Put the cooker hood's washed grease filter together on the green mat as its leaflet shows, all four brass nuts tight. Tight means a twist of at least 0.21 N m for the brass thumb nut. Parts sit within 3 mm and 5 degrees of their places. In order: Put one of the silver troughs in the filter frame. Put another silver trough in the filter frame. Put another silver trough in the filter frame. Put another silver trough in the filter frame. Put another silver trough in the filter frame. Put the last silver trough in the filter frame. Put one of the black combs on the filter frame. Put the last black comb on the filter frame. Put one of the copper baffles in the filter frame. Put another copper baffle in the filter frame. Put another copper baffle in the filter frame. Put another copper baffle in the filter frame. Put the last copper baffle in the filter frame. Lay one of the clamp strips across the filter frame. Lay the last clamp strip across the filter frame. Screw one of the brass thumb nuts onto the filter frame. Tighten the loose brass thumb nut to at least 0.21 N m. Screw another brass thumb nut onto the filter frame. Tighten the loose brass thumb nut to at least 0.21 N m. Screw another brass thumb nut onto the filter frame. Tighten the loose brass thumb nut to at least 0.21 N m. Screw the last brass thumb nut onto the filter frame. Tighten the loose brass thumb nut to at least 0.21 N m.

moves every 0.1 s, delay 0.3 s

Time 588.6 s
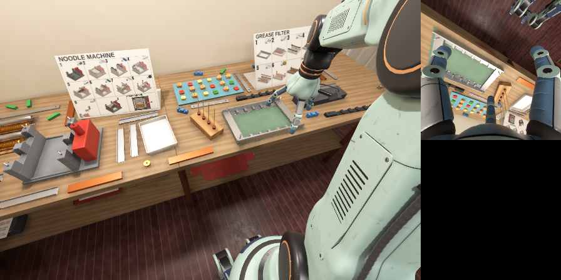C552 R568604368500600500407500463142t500418647i571541647m429541647e551510289 E480552

hold
R500496501
R500488501e500489500
R499480501501500500500e501478500
R499477503e502472501
R499482502e502474503
R500489499499500500500e502481503
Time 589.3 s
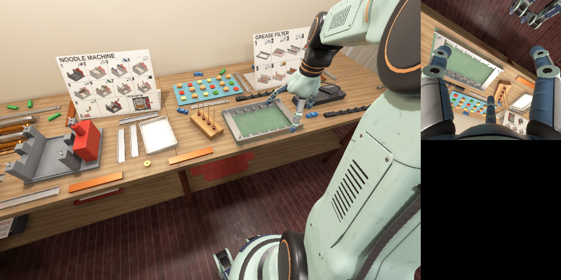C552 R568603369500600501407500463142t500418647i571541647m429541647e551511289 E480552

R501498497
hold
hold
hold
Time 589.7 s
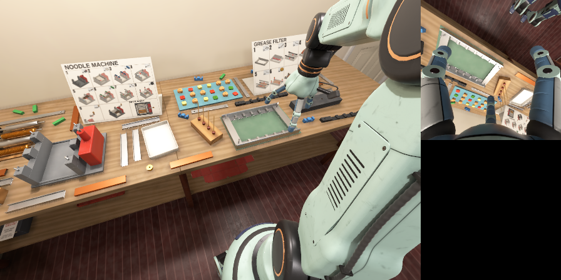C552 R567604369500600501407500463142t500418647i571541647m429541647e551508290 E480552

hold
E503500
E519498
E547494
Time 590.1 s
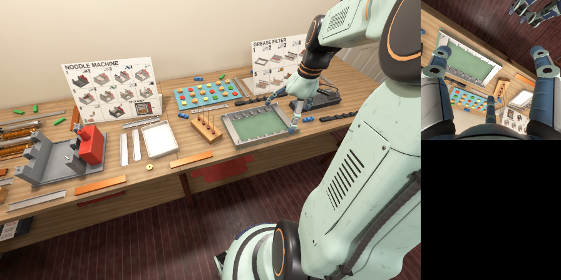C552 R568605369500600501407500463142t500418647i571541647m429541647e551508291 E480552

E581490
E611487
E632485
E638484
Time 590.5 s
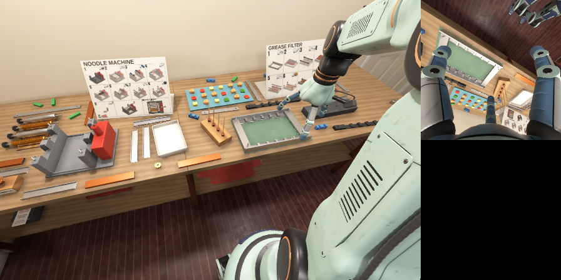C551 R582605360500600501404500473142t500418647i571541647m429541647e557508284 E486552

E630485
E609488
E577491
hold
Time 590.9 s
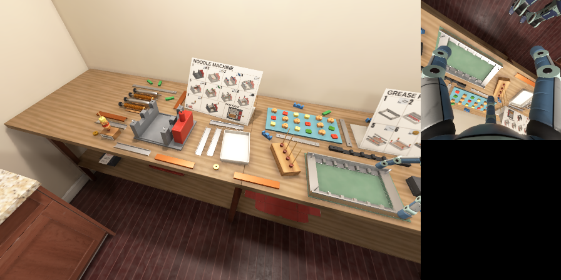C548 R636606299500600501404500528142t500418647i571541647m429541647e574509247 E518548

hold
hold
hold
hold
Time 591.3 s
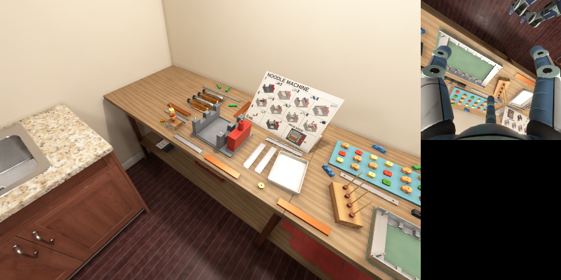C546 R649606252500600500418500557142t500418647i571541647m429541647e575510223 E537546

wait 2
E493502
E470509
E438520
E406529
E389535
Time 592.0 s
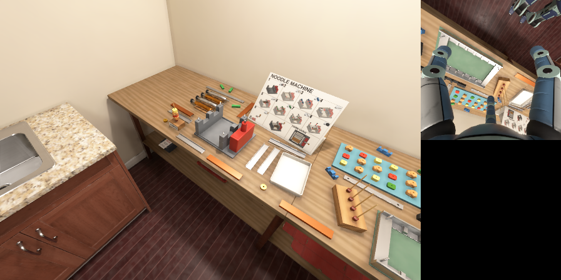C546 R650606251500600500419500558142t500418647i571541647m429541647e574510222 E537546

E391534
E412527
E446517
hold
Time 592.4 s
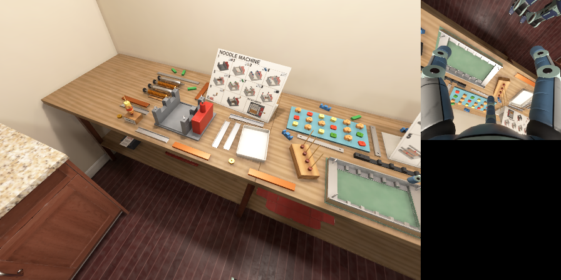C550 R640605291500600501406500534142t500418647i571541647m429541647e575508243 E521551

hold
hold
hold
hold
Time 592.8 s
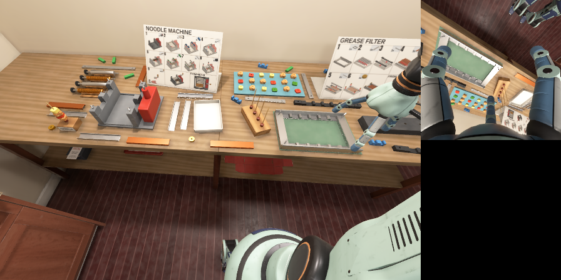C557 R611603338500600501400500498142t500418647i571541647m429541647e567507270 E501557

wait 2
B505504499
B513510498
B522517496
B529523495
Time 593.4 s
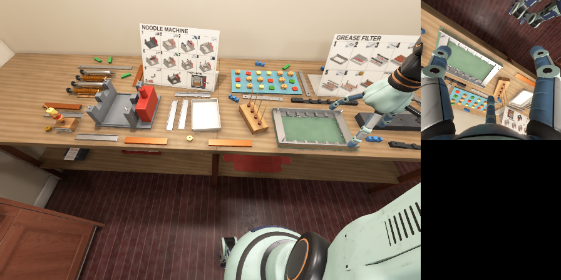C557 R610603339500600501400500498142t500418647i571541647m429541647e567507271 E500557

B535529493
B539531493
B541533493
B542534492
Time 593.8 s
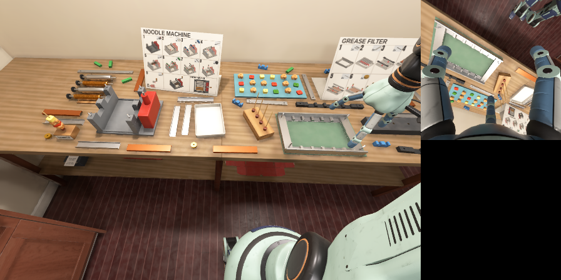C557 R610603339500600501400500497142t500418647i571541647m429541647e567507271 E500557

B540532492
B538530493
B532525495
B525520496
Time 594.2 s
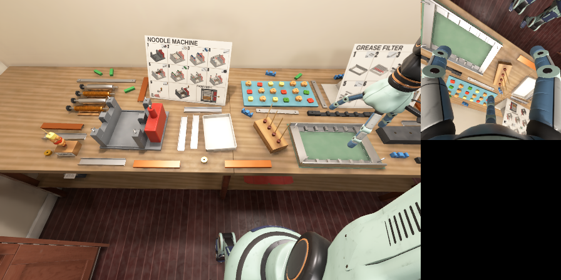C557 R610603339500600501400500498142t500418647i571541647m429541647e569507269 E500557

B518514496
B510508498
hold
hold
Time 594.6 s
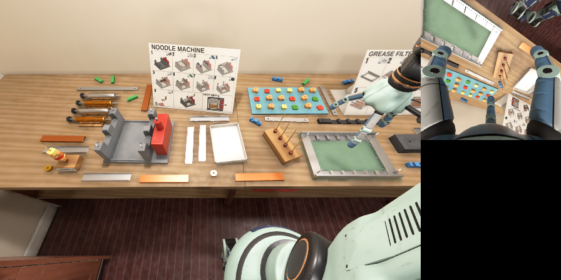C557 R610604339500600500400500498142t500418647i571541647m429541647e568507270 E500557

hold
R500500500
hold
hold
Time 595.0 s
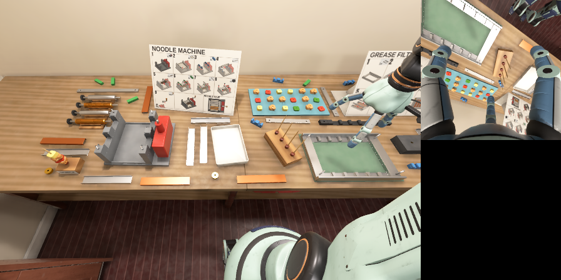C557 R610603339500600501400500498142t500418647i571541647m429541647e567507271 E500557

hold
hold
R486504502t500512500i490494500m510494500
R470509504
R455514506t500510499i491495499m509495499
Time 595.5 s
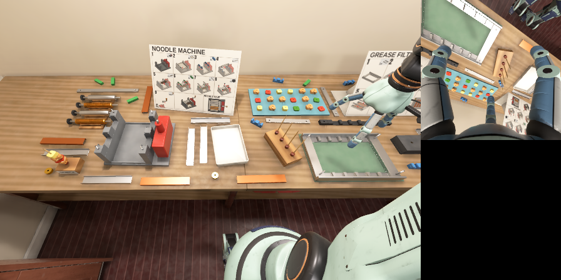C557 R610603339500600501400500498142t500418647i571541647m429541647e567507271 E500557

R445517507t500507499i491495499m509495499
R442517508t500506500i490495500m510495500
R440518509t500505500i490494500m511494500
R441518508t500506500i489494500m511494500
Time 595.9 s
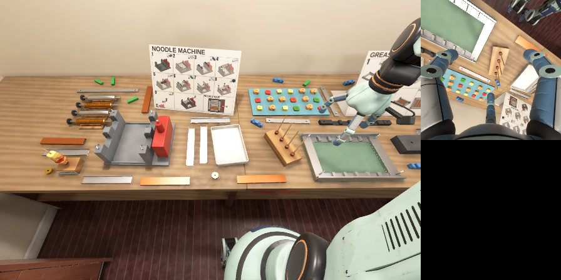C557 R598607340500600500400500498123t500430647i560535647m440535647e564506270 E500557

R442518508t500507500i490494500m510494500
R441518508t500508500i490494500m510494500
R440518508t500509500i490494500m510494500
R440519508t500509500i490494500m510494500
